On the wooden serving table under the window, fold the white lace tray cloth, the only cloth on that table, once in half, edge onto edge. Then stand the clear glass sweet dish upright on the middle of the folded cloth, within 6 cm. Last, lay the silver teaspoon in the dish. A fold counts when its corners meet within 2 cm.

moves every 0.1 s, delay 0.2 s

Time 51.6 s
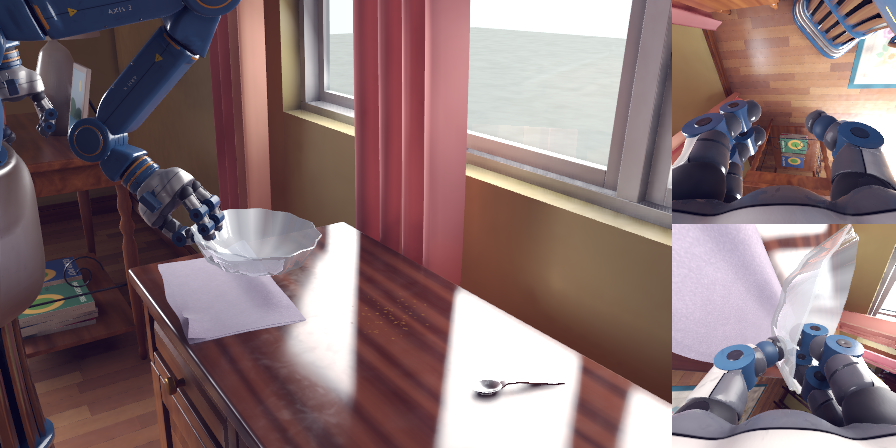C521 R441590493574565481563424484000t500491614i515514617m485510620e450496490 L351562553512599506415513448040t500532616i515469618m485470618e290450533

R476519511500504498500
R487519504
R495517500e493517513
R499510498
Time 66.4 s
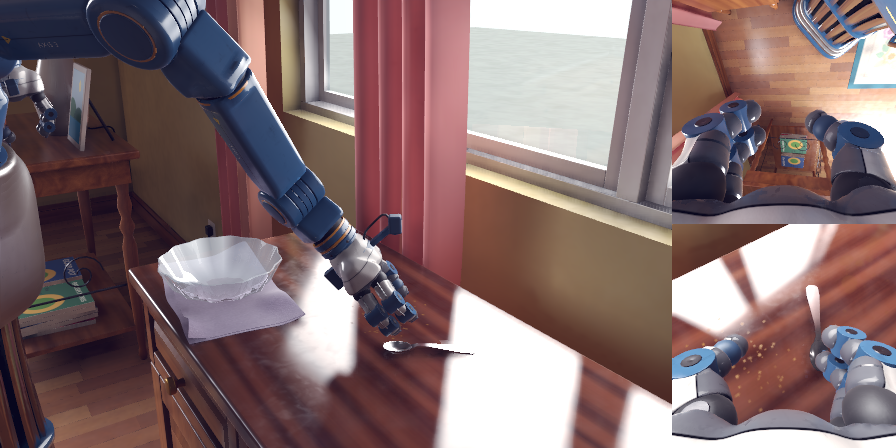C521 R522604456565576494491499400060t500458613i515540614m485540614e448503419 L351562553512599506415513448040t500532616i515469618m485470618e290450533

R499496489500499516500t500501500i500499500m500499500e517477554
R501496491500499514500t500499500i500499500m500501500e515487549 L500502498
R501498492500499512500t500503499i500496499m500497499e511499533
R499500493500499511500t500506497i500496498
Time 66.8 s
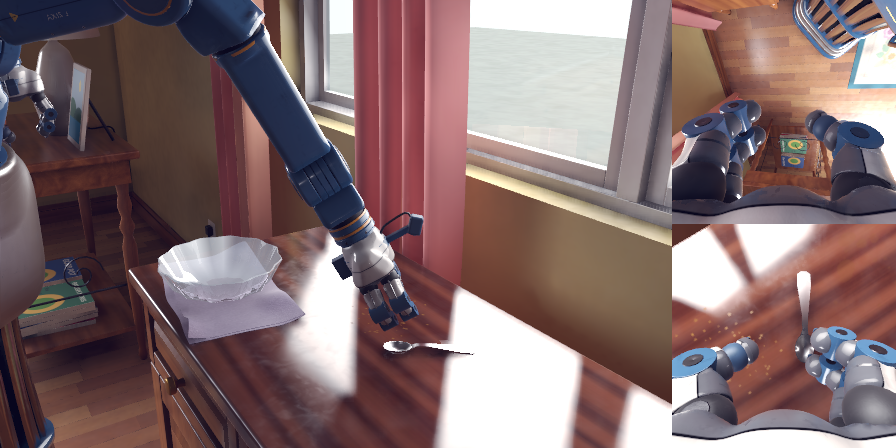C521 R522603452546588495494498400047t500464609i515533610m485534610e451493431 L351562553512599506415513448040t500532616i515469618m485470618e290450533

R498503491501500514500t500499499i500498499m500498499
R499505489501499520500t500502500i500498500m500497500
R498507488501498522500t500503499i500498500m500498499
R498508490501498520500t500501500i500500501m500499500
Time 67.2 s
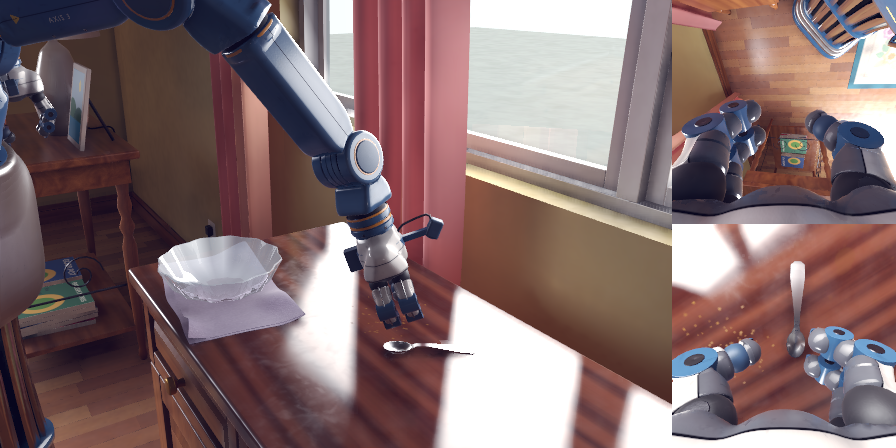C521 R523603449527596495495496400042t500466608i515530609m485531609e450499425 L351562553512599506415513448040t500532616i515469618m485470618e290450533

R498508492501498516500t500502500i500499500m500499500
R498506494500498511500t500505498i500496499m500495499
R498504495500499507500t500501500i500499500m501500500
Rt500503499i500497499m500497499
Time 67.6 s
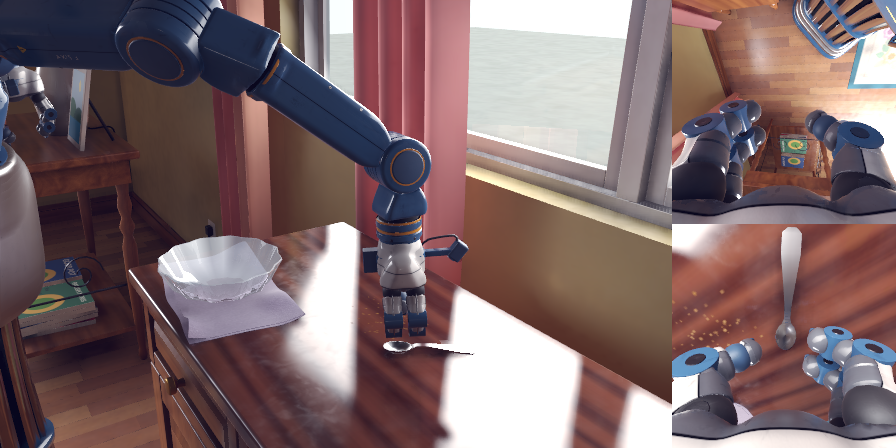C521 R523605446504600497499497400037t500470607i515529609m485529609e452512427 L351562553512599506415513448040t500532616i515469618m485470618e290450533

R498502499500500501500t500499501i500501500m500501500
R498501499m500501501
Rm500501501
R498502498
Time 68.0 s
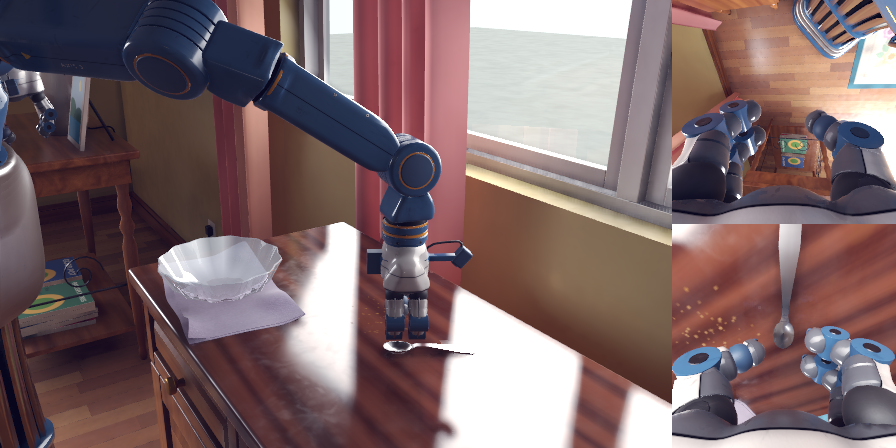C521 R522606445500600497499497400034t500471607i515528609m485528609e453514429 L351562553512599506415513448040t500532616i515469618m485470618e290450533

R498505499
R497509499500501501500
R497514500
R496516500
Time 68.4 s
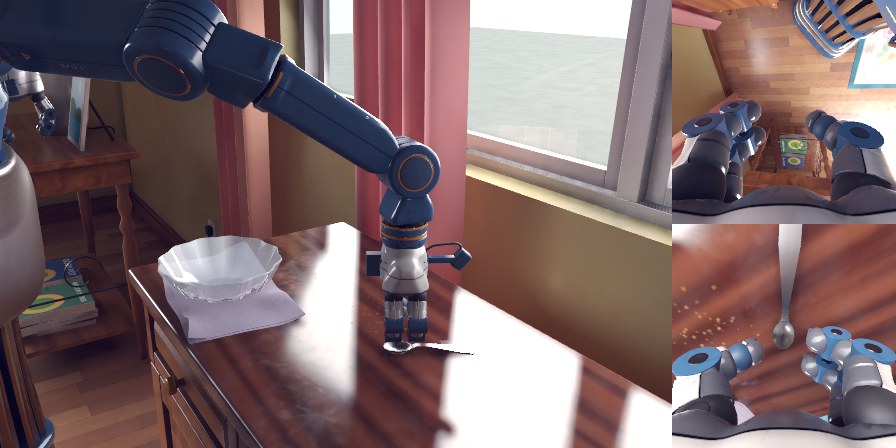C521 R522607445500600497498497400036t500470608i515528609m485529609e453516429 L351562553512599506415513448040t500532616i515469618m485470618e290450533

R497514500
R498511499
R498509499
R498506499
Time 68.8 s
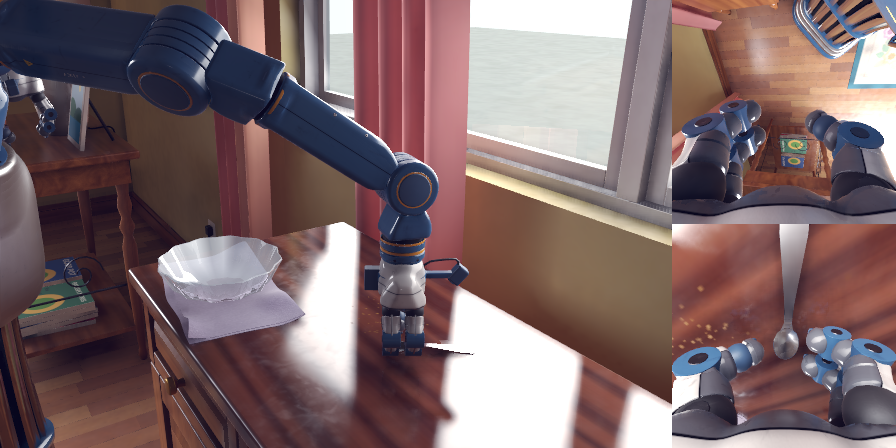C521 R522613446500600497498497400036t500470608i515528609m485529609e453520430 L351562553512599506415513448040t500532616i515469618m485470618e290450533

hold
R498501498
hold
hold
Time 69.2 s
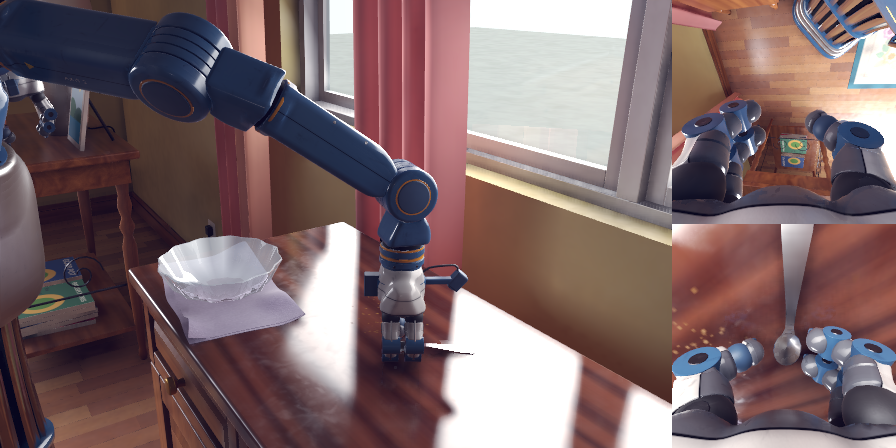C521 R521614446500600497498497400036t500470608i515528609m485529609e453521431 L351562553512599506415513448040t500532616i515469618m485470618e290450533

hold
hold
hold
hold
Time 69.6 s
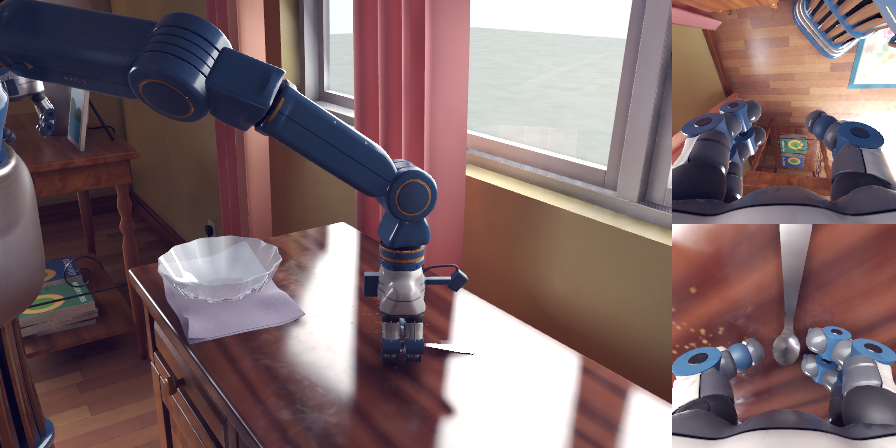C521 R521614446500600497498497400036t500470608i515528609m485529609e453521431 L351562553512599506415513448040t500532616i515469618m485470618e290450533

R498501499t500504500i500496500m500495500
Rt500505500
Ri500496500m500495500
R498500499t500505500i500496500m500495499
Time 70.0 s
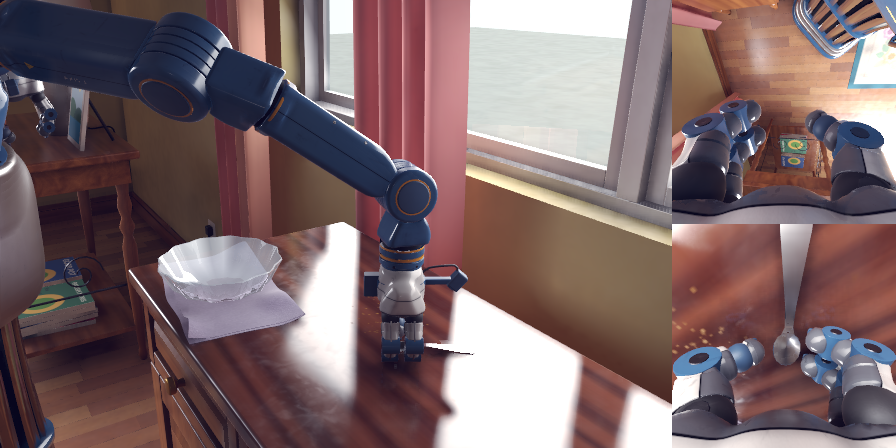C521 R521614446500600497498497400031t500473608i515526609m485526610e453521431 L351562553512599506415513448040t500532616i515469618m485470618e290450533

Rt500505500i500496500m500495500
Rt500505500i500496500m500495500
Rt500505500i500495500m500495500
Rt500505500i500495500m500495500
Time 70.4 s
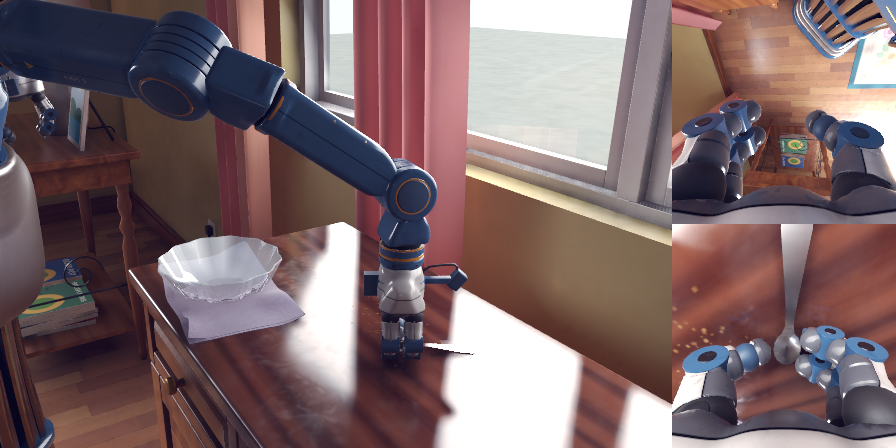C521 R521614446500600497498497400021t500478608i515522609m485521610e453521431 L351562553512599506415513448040t500532616i515469618m485470618e290450533

Rt500505500i500495500m500495500
Rt500499500i500495500m500500499
Rt500501500i500500499m500498499
R498503499t500503498i500499498m500497498
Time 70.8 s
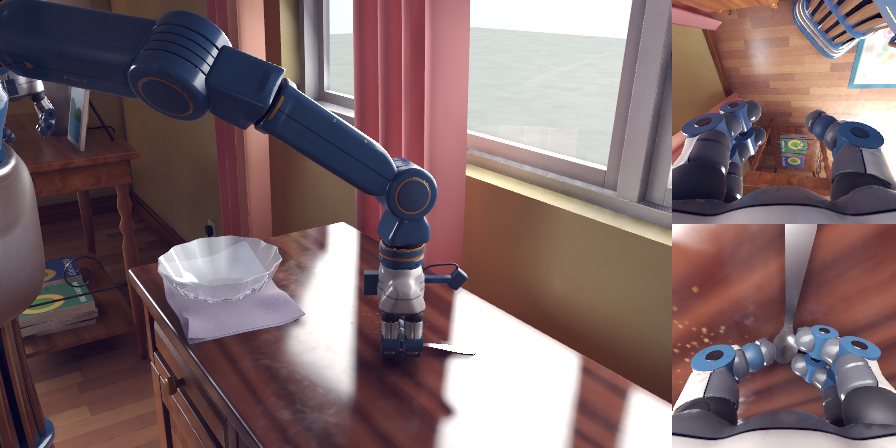C521 R521614446500600496498496400014t500482608i515518610m485518610e453521431 L351562553512599506415513448040t500532616i515469618m485470618e290450533

Rt500503498i500500499
hold
Ri500499500
Rt500502499m501498499
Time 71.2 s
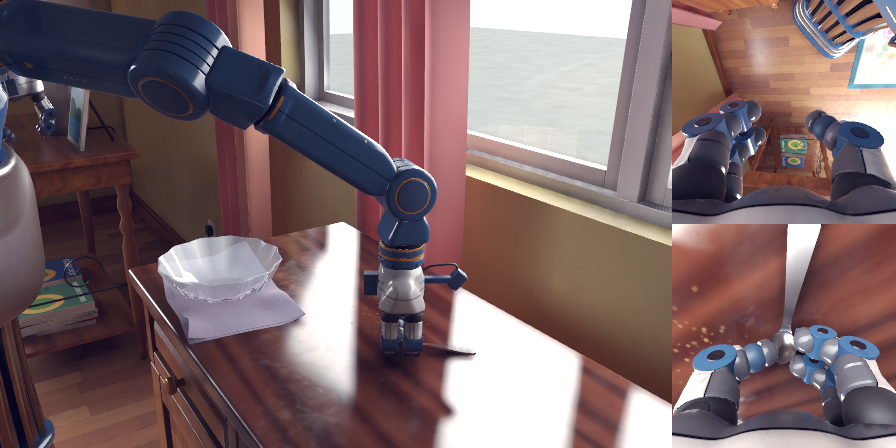C521 R521614446500600497498497400011t500483607i515517608m484517609e453521431 L351562553512599506415513448040t500532616i515469618m485470618e290450533

Ri500498499
R498501499t500503499m501497499
R499499499
R499495498t500504498i500498499m501496499
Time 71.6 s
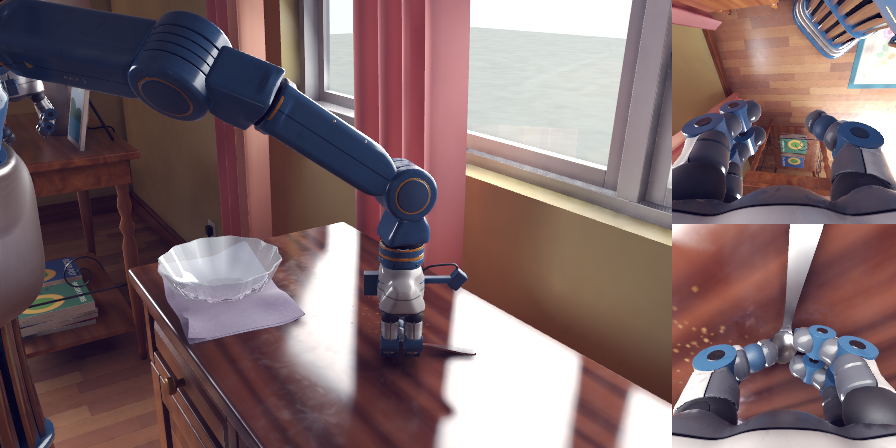C521 R521614446500600497498497400011t500483607i515517608m484516608e453521431 L351562553512599506415513448040t500532616i515469618m485470618e290450533

R499490499t500505497i500497499m501496498
R498487499t500505496
R498483499t500506496i500496498m501495498
R498484498
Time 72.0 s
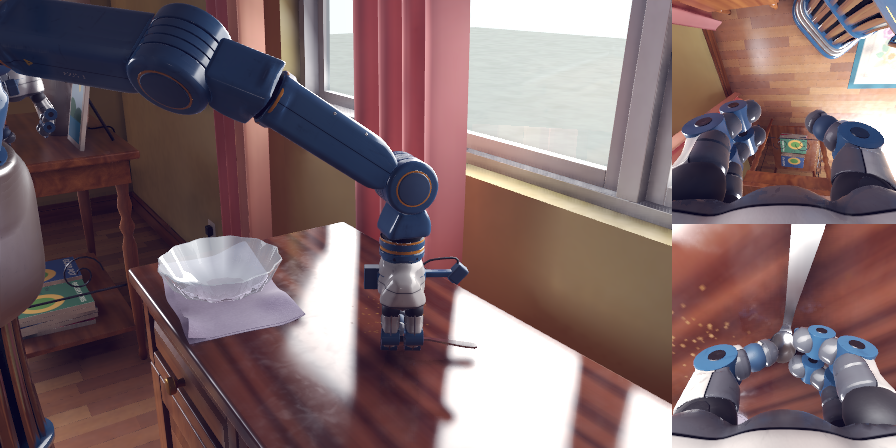C521 R521610446500600496498496400010t500483608i515516609m484516609e453517429 L351562553512599506415513448040t500532616i515469618m485470618e290450533

R499491498
hold
hold
hold
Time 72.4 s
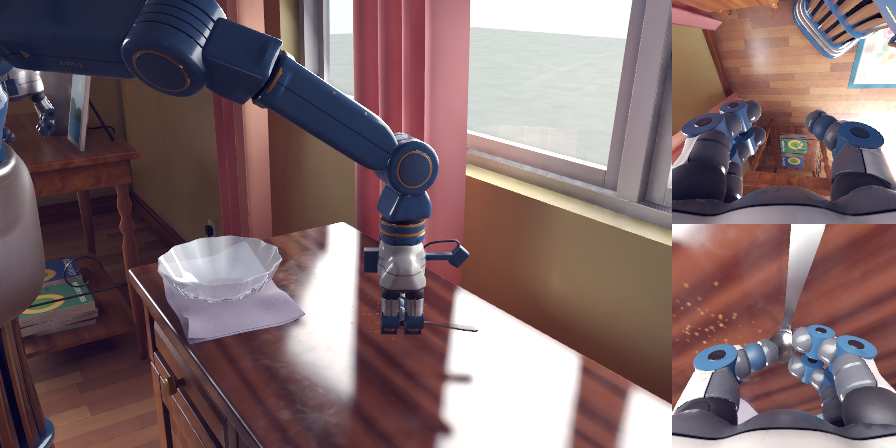C521 R521605446500600496498496400010t500483608i516516608m484515609e452514428 L351562553512599506415513448040t500532616i515469618m485470618e290450533

R492492503500500499500
R484483508500500498500
R473475514500500497500
R463473519500500496500
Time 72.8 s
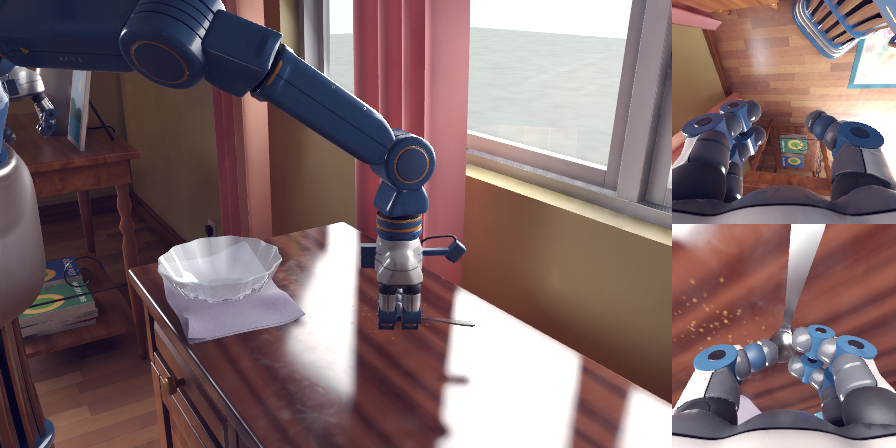C521 R519602448501600496498496400010t500483608i516516608m484515609e451507426 L351562553511599506415513448040t500532616i515469618m485470618e290450533

R457477522500500496500
R455484524501500497500
R453491526501500497500
R452497526500500497500
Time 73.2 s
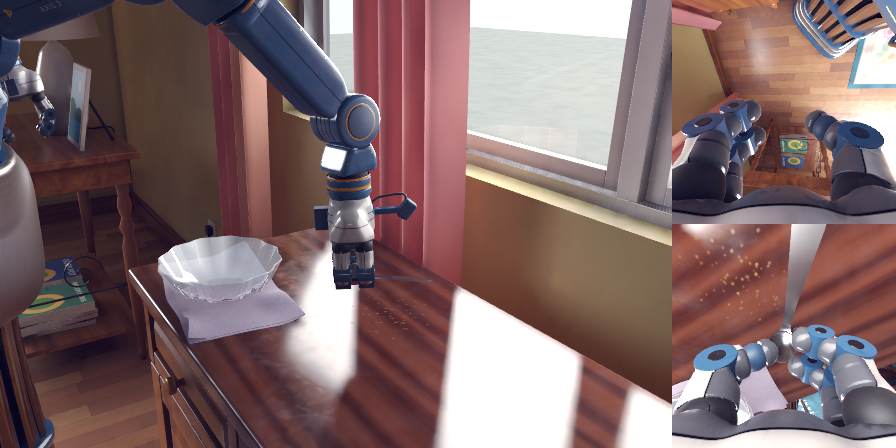C521 R501592459508600496498496400010t500483608i516516608m484515609e445484425 L351562553511599506415513448040t500532616i515469618m485470618e290450533

R453500527500500497500t500507495i499497498
R453500527501500496500
R453501526500500496500e507491544
R454501525500500496500e509500537
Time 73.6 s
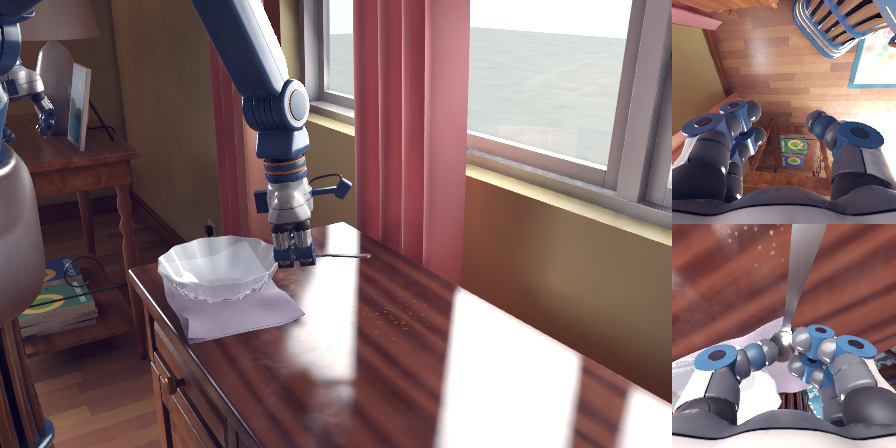C521 R480591471514599496498497400010t500483608i516516608m484515609e443470437 L351562553511599506415513448040t500532616i515469618m485470618e290450533

R455502525500501496500e511508530
R455503525500501495500e515516527
R455505526500500494500e520524529
R457508525500500495500e524532533
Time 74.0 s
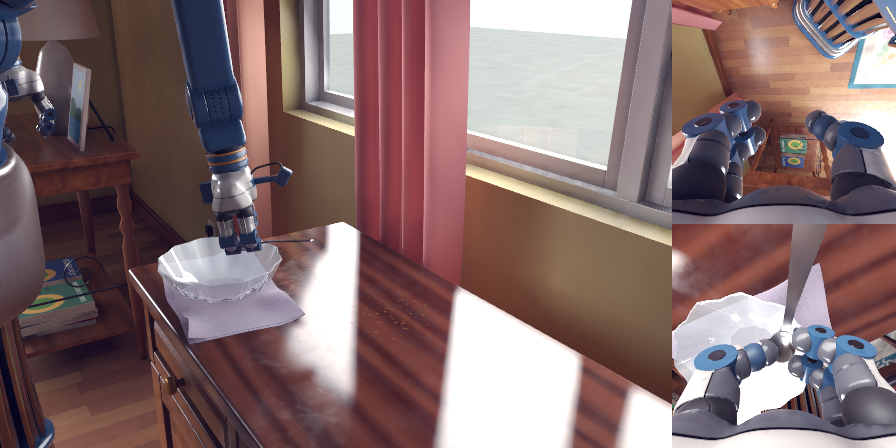C521 R460591483518598496497496400010t500483608i516516608m484515609e442467444 L351562553512599506415513448040t500532616i515469618m485470618e290450533

R465515519501501497500
R475521512501501497500
R487522505500500498500
R496519499
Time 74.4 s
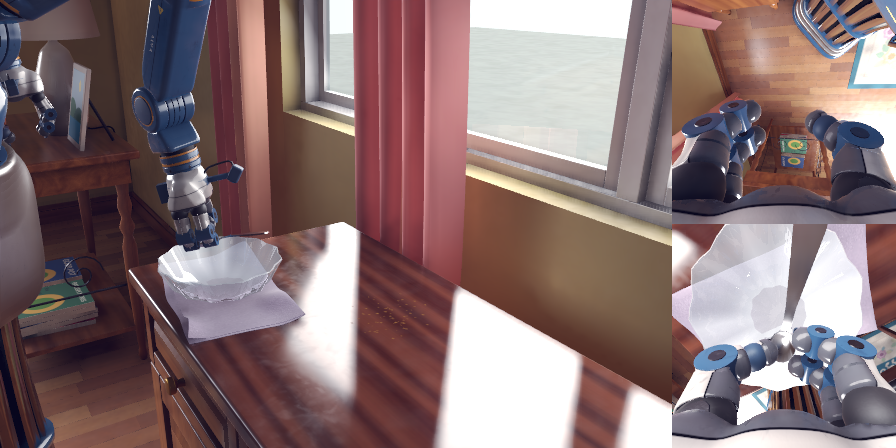C521 R444596493523597496497497400010t500483608i516516608m484515609e450478449 L351562553512599506415513448040t500532616i515469618m485470618e290450533

R500512497
R501505496i498497499m502496498
hold
hold
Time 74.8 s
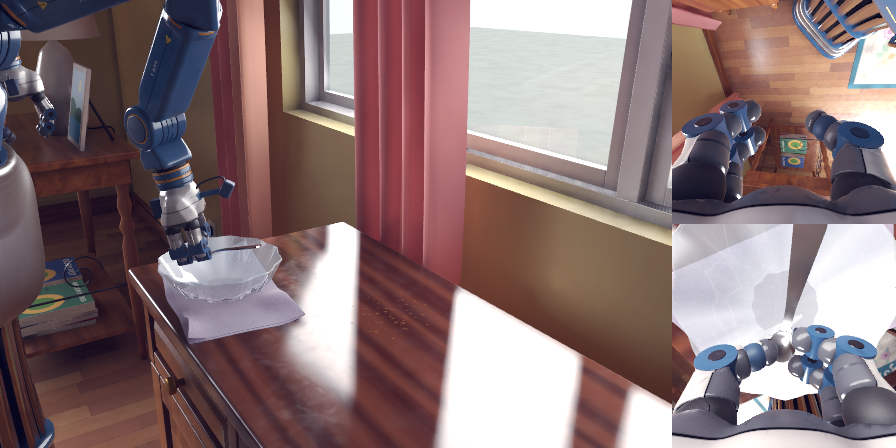C521 R443601494523597496497497400010t500483608i516516609m484515609e452484450 L351562553512599506415513448040t500532616i515469618m485470618e290450533

hold
hold
R502502496
R502502495
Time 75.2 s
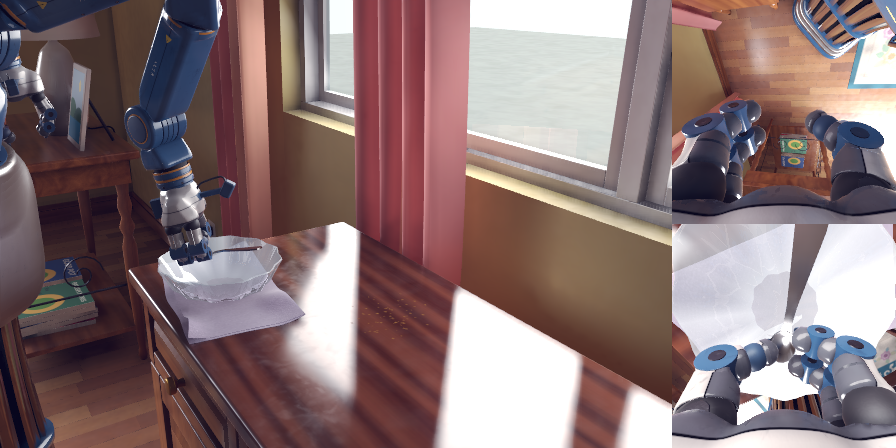C521 R443601494524597496497497400010t500483608i515516609m484515609e452484450 L351562553512599506415513448040t500532616i515469618m485470618e290450533

hold
R501502496
hold
hold
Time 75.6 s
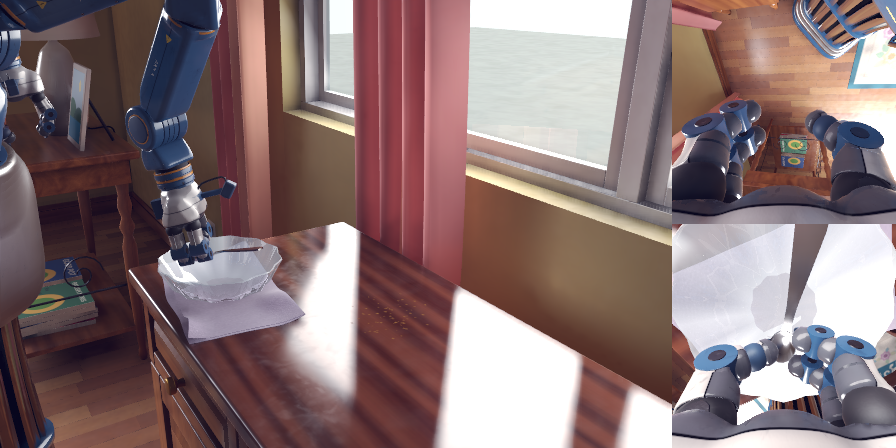C521 R443601494524597496497497400010t500483608i515516609m484515609e452484450 L351562553512599506415513448040t500532616i515469618m485470618e290450533

R500505497i498496498m503496497
R500510497
R500515496500500499500
R500518496
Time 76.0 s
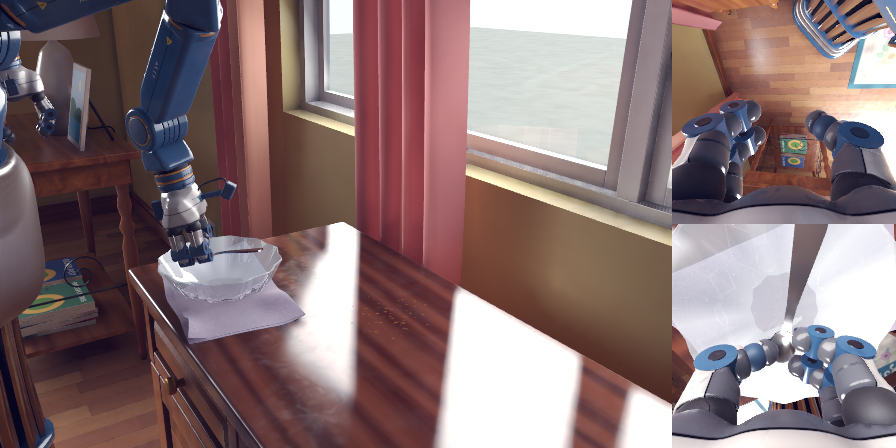C521 R443603494524597496497497400010t500483608i515516609m484515609e453486450 L351562553512599506415513448040t500532616i515469618m485470618e290450533

R501517496
R500515497
R500511497
R500508496
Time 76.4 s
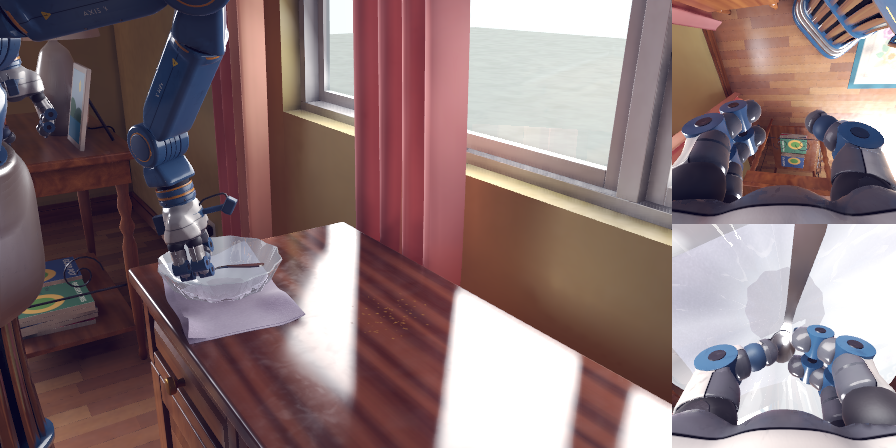C521 R443609494524597496497497400010t500483608i515516609m484515609e455493450 L351562553512599506415513448040t500532616i515469618m485470618e290450533

hold
hold
hold
Rt500504497i499498499m502498499
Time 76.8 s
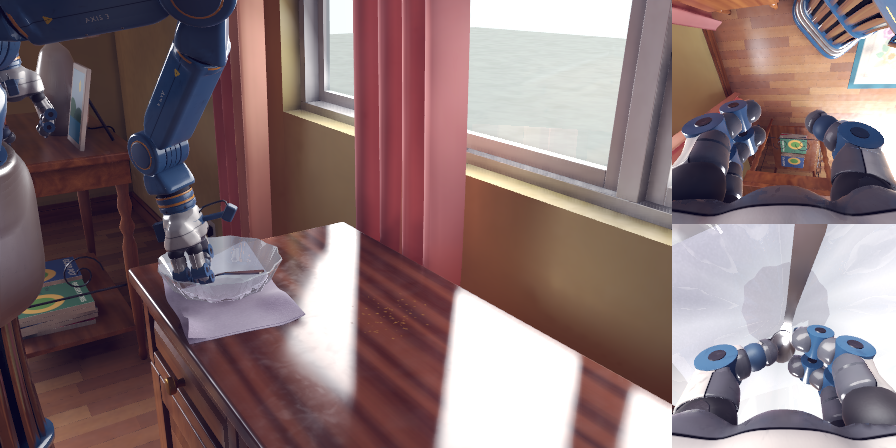C521 R443611494524597496497497400010t500483608i515516609m484515609e456495451 L351562553512599506415513448040t500532616i515469618m485470618e290450533

Rt500499500i500499500m500499500
Ri500501500m500501500
Rt500498500i500502500m500502500
Rt500498500i500503500m500503500
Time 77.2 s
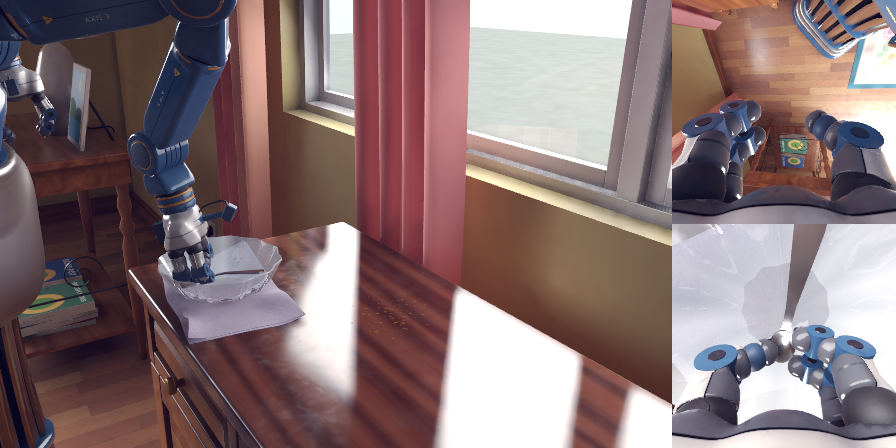C521 R443611494524597496497497400011t500482608i516516609m484515609e456495450 L351562553512599506415513448040t500532616i515469618m485470618e290450533

Rt500497500i500504500m500504500
Rt500491500i500509500m500509500
Rt500490499i500509500m501510500
R501496497i500508500e502503522
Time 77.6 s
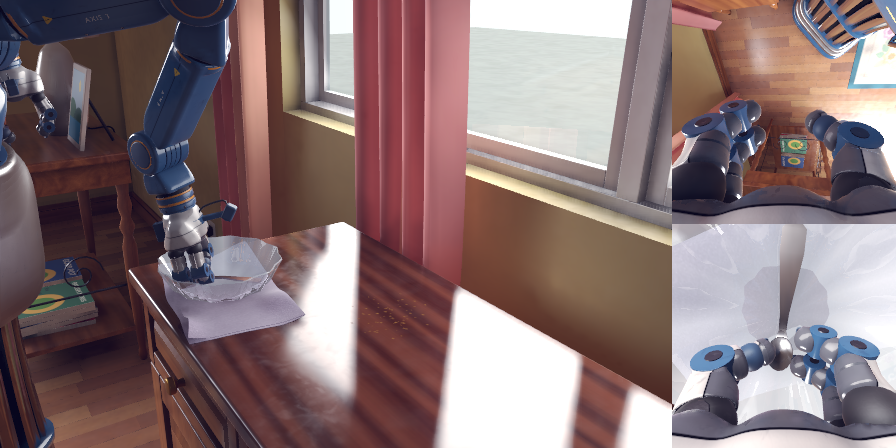C521 R443611494524597496497497400018t500479608i516520609m484519609e456495451 L351562553512599506415513448040t500532616i515469618m485470618e290450533

R500489497t500496500
R500480496500500499500
R501472496
R502461494
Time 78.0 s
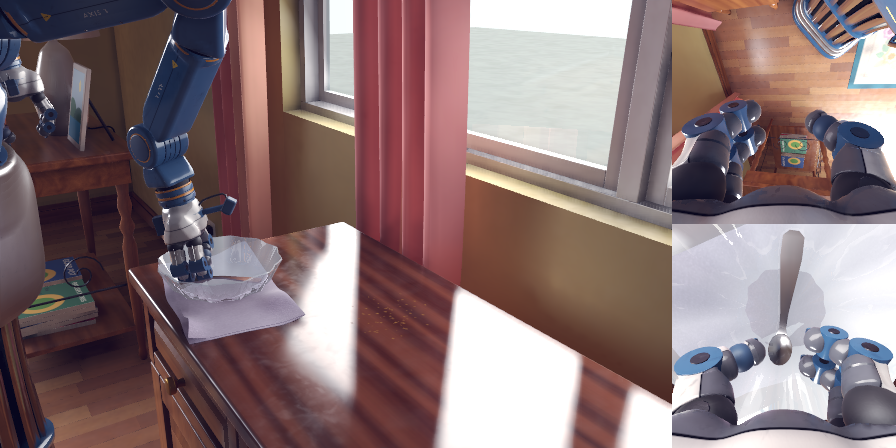C521 R443605494524597496497497400033t500471608i516527609m485526609e454489450 L351562553512599506415513448040t500532616i515469618m485470618e290450533

R505452492500500500500e479451518
R512451485500500502500e471447511
R519456478501500504500e467451509
R527464473502500506500
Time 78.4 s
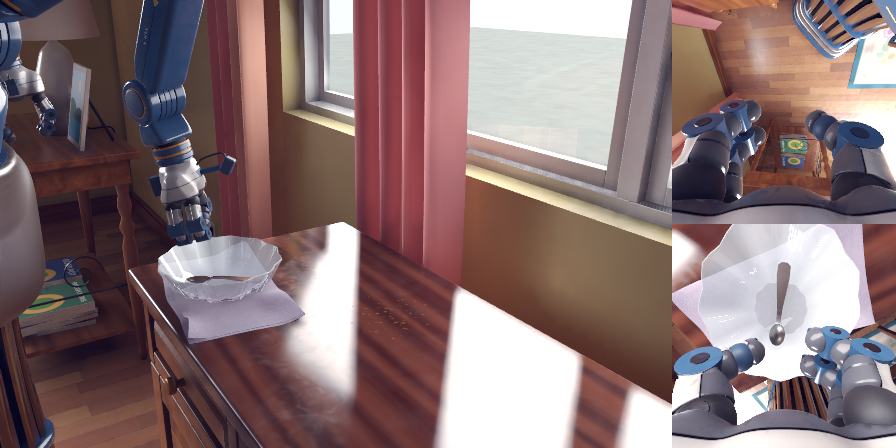C521 R445585491523597495497496400034t500471608i516528609m485527609e441464448 L351562553511599506415513448040t500532616i515469618m485470618e290450533

R532471470502500507500
R534476467502500507500e493495493
R532478465502500508500e503506483
R527480467502499509500e508511480
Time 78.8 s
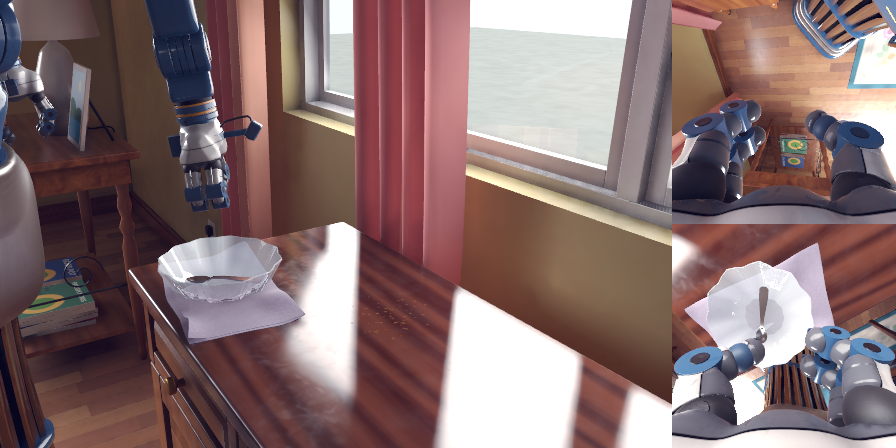C521 R458571480514599497497497400034t500471608i516528609m485527609e425447446 L351562554512599506415513448040t500532616i515469618m485470618e290450533

R522481469502500509500
R517485473502500508500
R512488479502500506500
R507493483
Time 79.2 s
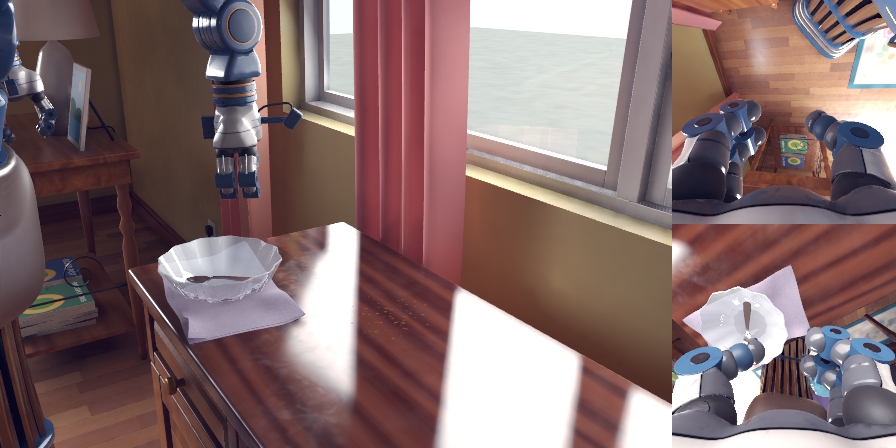C521 R469564469503600499498499400034t500471608i516528609m485527609e423448437 L351562553512599506415513448040t500532616i515469618m485470618e290450533

hold
hold
hold
hold
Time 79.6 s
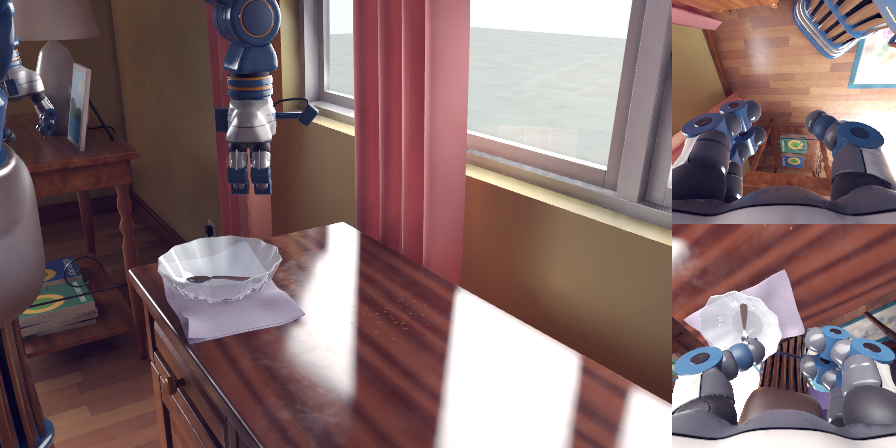C521 R471562467501600500498500400034t500471608i516528609m485527609e423449435 L351562553512599506415513448040t500532616i515469618m485470618e290450533

hold
hold
R497498493
R496497494
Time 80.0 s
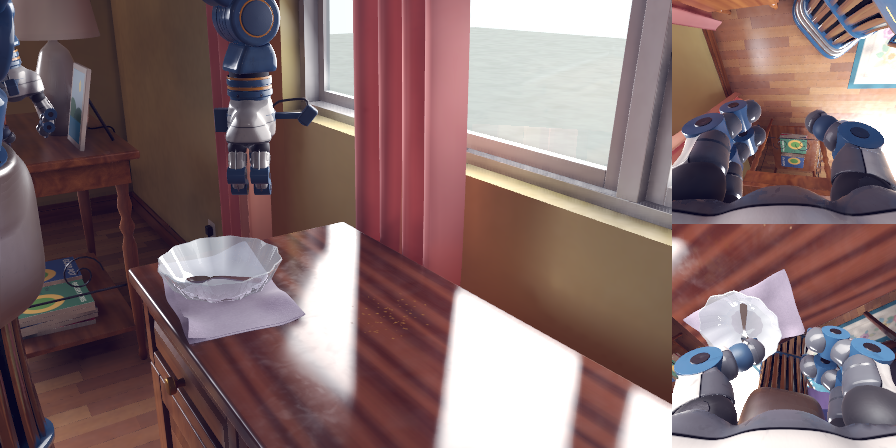C521 R471562467501600500498500400034t500471608i516528609m485527609e423449435 L351562553512599506415513448040t500532616i515469618m485470618e290450533

hold
hold
R498499492
hold
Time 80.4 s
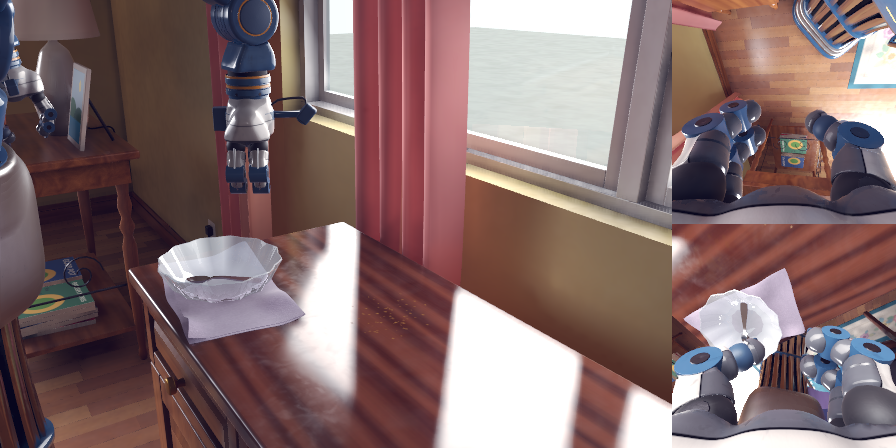C521 R471562467501600500498500400034t500471608i516528609m485527609e422449435 L351562553512599506415513448040t500532616i515469618m485470618e290450533

hold
hold
hold
hold
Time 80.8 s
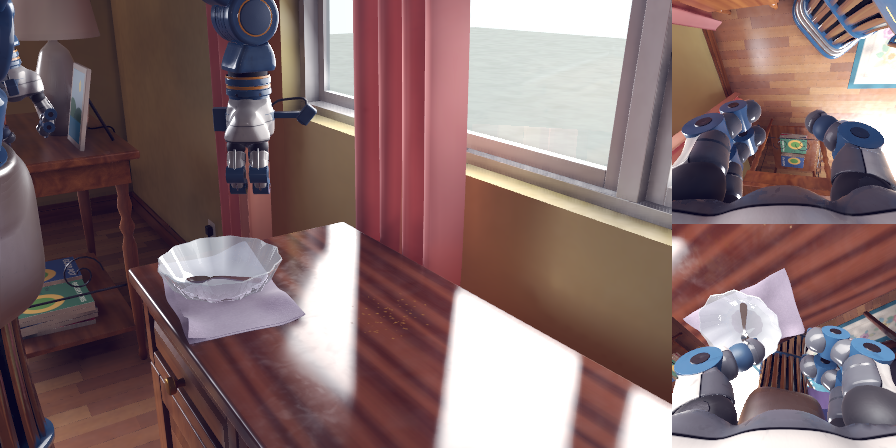C521 R471562467501600500498500400034t500471608i516528609m485527609e422449435 L351562553512599506415513448040t500532616i515469618m485470618e290450533

hold
hold
hold
hold
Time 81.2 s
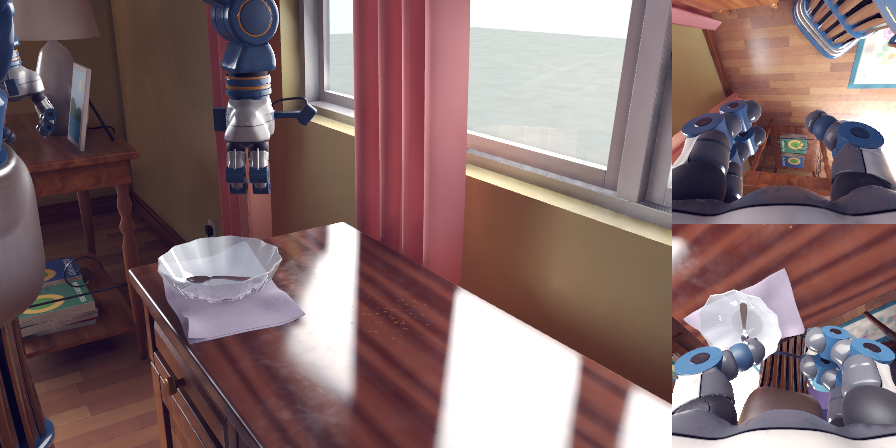C521 R471562467501600500498500400034t500471608i516528609m485527609e422449435 L351562553512599506415513448040t500532616i515469618m485470618e290450533

hold
hold
hold
hold
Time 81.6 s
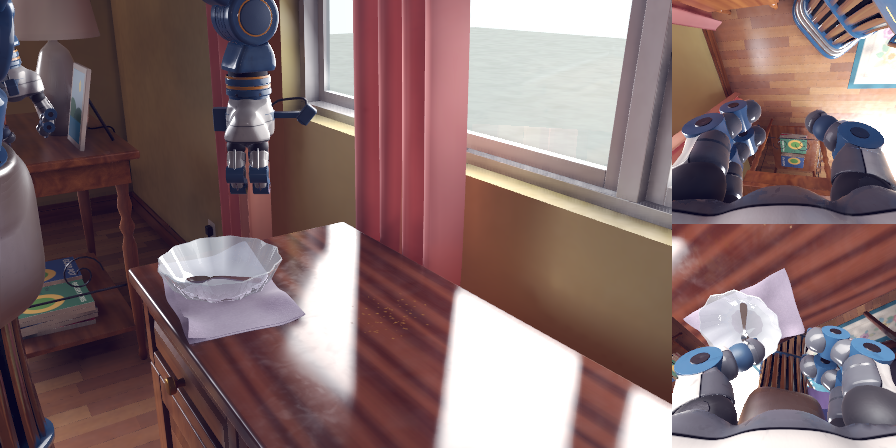C521 R471562467501600500498500400034t500471608i516528609m485527609e422449435 L351562553512599506415513448040t500532616i515469618m485470618e290450533

done
